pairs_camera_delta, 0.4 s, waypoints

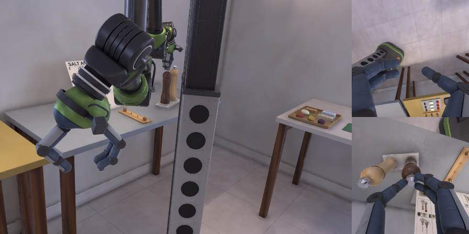R -47 -301 1826, -10 93 35, -37 30 -88, 16, tips 0 -17 145, 12 17 146, -12 16 147. L -165 94 548, -9 93 35, -87 10 -49, 42, tips 0 30 129, 12 -29 131, -12 -29 131. Base. Camera 605, 9 -93 -35

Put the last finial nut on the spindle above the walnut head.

R: position x=+0 y=+5 z=+1 grip=-15 thumb thumb_x=+0 thumb_y=+8 thumb_z=-3 index index_x=+0 index_y=-6 index_z=-2 middle middle_x=+0 middle_y=-8 middle_z=-3 | L: position x=+0 y=+0 z=+0 rotation rx=+0.1 ry=+0.0 rz=+0.0 grip=+1 thumb thumb_x=+0 thumb_y=+0 thumb_z=+0 index index_x=+0 index_y=+0 index_z=+0 middle middle_x=+0 middle_y=+0 middle_z=+0 | base forward=+0 left=+0 turn_left=+0.0
